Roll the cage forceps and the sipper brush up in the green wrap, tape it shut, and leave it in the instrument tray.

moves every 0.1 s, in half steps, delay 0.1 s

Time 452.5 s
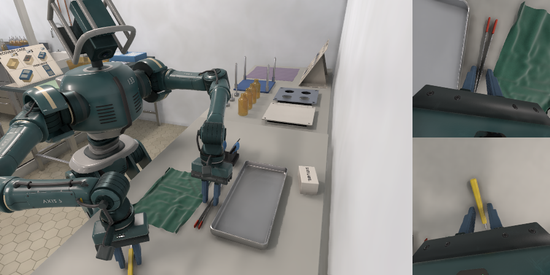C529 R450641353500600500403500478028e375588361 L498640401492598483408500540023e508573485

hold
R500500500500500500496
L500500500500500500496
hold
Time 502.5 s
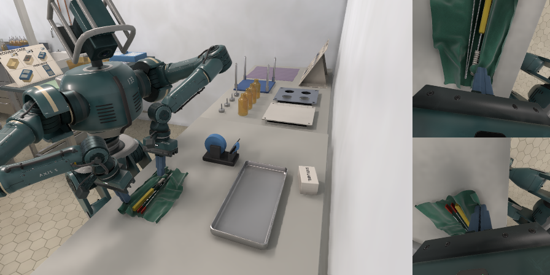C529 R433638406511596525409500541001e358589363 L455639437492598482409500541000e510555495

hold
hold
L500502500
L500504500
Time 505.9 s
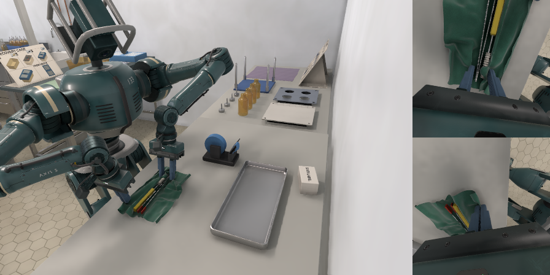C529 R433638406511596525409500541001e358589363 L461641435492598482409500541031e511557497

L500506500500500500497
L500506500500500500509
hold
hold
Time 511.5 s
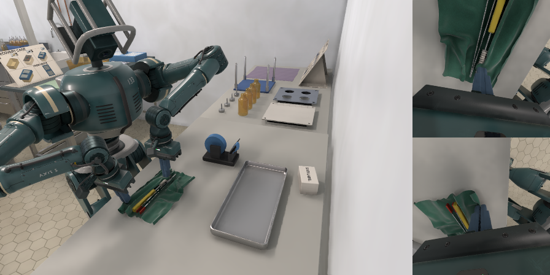C529 R433638406511596525409500541001e358590362 L461638435500600499409500541000e506554488

L500506500
hold
hold
R500500500500500500514 L500500500
L500494500
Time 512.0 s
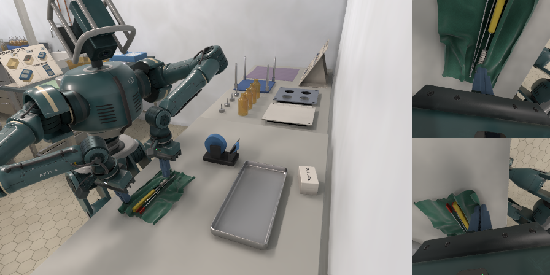C529 R433638406511596525409500541001e358590363 L461638435500600499409500541000e506554488

L500488500
R501498499500500500507 L501484499500500500514
R503490500 L503488500494500503509
R506482500500500500505 L504496499487500506512
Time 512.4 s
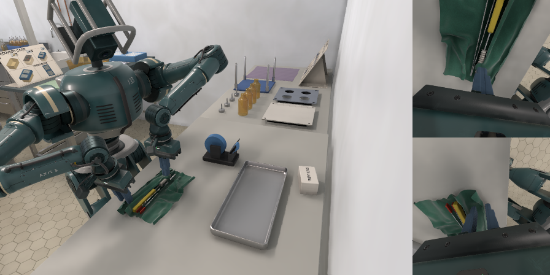C529 R434638406511596525409500541020e359589362 L461636435499600498409500541008e506553490

R507476499e509486498 L506502500483500508500
R508478500500500500504 L507502499483500508510
R521488505 L506500497484500506500
R533498513501500501504 L504500499485500508507
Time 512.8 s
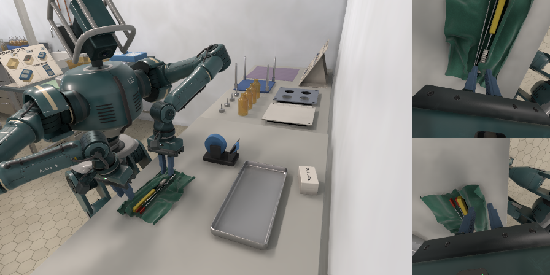C529 R435634406512596525409500541029e362588362 L462636434495599488409500541021e510554496

R543504518 L506500500484500509500
R543504518500500500504 L506500500483500508506
R542504516 L506500500483500508500
R540504515500500500503 L504500499484500506500
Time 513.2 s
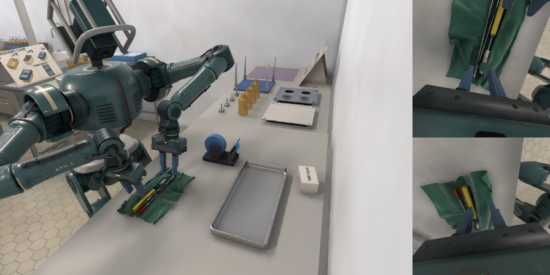C529 R444634410511596526409500540037e373590362 L463636434489597476409500541034e514556504

R542506516500500500500 L503500500490500504500
R540506515
R524504508
R508500503
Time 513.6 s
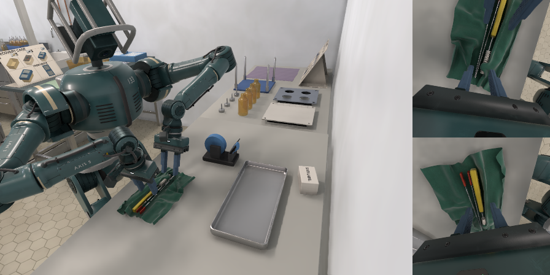C529 R452635413511596526408499540040e381591362 L463636434487595470409500541034e515557506

hold
R500500500
R501502499500500500497 L500502500500500500503
R501504499500504500507 L500504497
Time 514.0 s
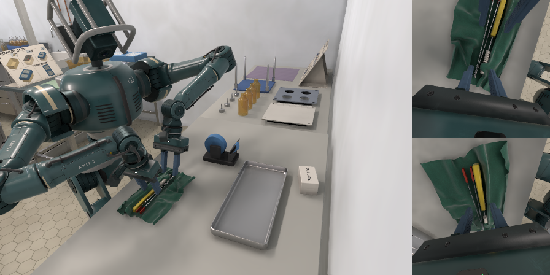C529 R452635413511596526409500540037e381591362 L463636434487595470409500541037e515557506

R501506499500506500506 L499506496500500500494
R501508499500508500500 L500506494
R501508499500508500500 L499508496
R500508500 L500508497
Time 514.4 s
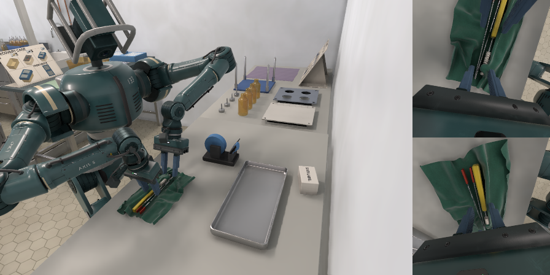C529 R453636413512596525410500545033e381592363 L463637433487595470409500541031e515558505

R500508500 L501506499e499498499
R500508500 L501506499e499496499
R500508500 L500506500
R500508500 L499508501
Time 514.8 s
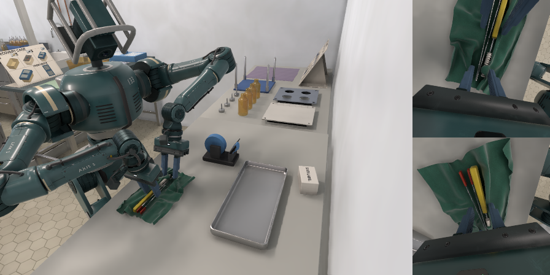C529 R453638413512596525411500546033e381592363 L463638433487595470409500541031e514558504

R500508500 L499508501
L500506500
hold
hold
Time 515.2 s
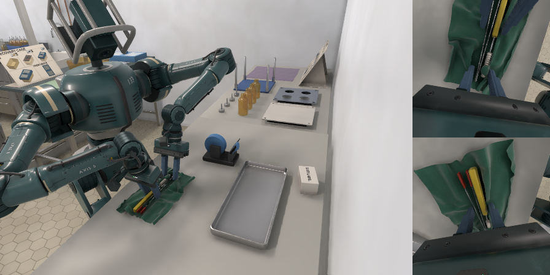C529 R453639413512596525411500546033e381593363 L463640433487595470409500541031e514559504

hold
L500504500
R500502500 L500508500
R499504499 L500510500
R499506499 L500510500
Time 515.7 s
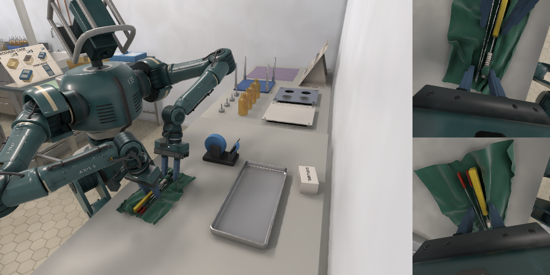C529 R452640413512596525411500546033e380593363 L463640433487595470409500541031e515559504

hold
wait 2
L500510500
hold
R500502500500500500494
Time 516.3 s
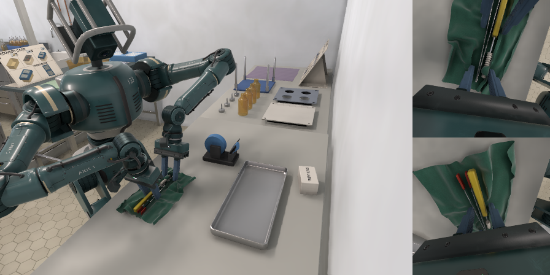C529 R452640413512596525411500546033e380593363 L463640433487594470409500541031e515559504

hold
R501502499500500500494
hold
R500502500500500500494
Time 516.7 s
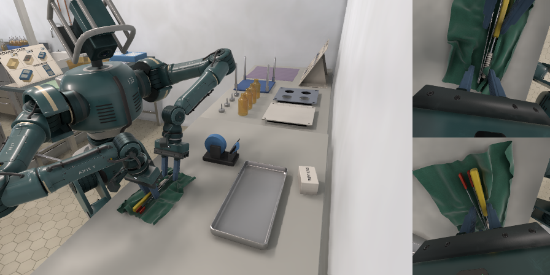C529 R452640413512596525411500546024e380593363 L463640433487595470409500541031e515559504

hold
hold
R501502499
hold
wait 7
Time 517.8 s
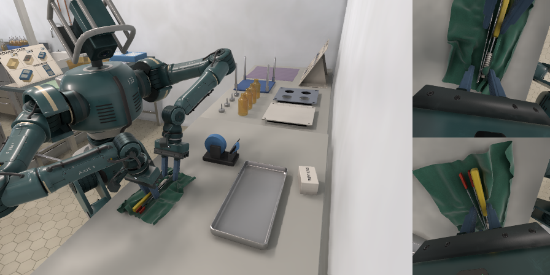C529 R452640413512596525411500546024e380593363 L463640433487595470409500541031e515559504

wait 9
R501500499501500499500
R500496497503500497500
R500496497506502497500e489492497
R500494500506500497500
R499492499506500497500
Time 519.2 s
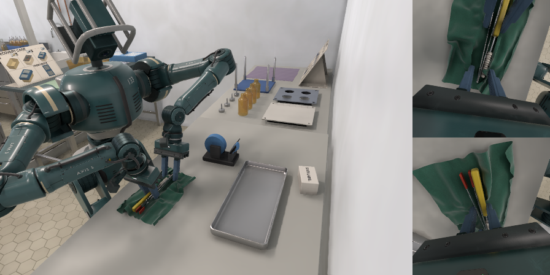C529 R452639412514595527411500546024e379592362 L463640433487595470409500541031e515560504

R500492497506500497500
R500494497506500497500
R501494499506500497500
hold
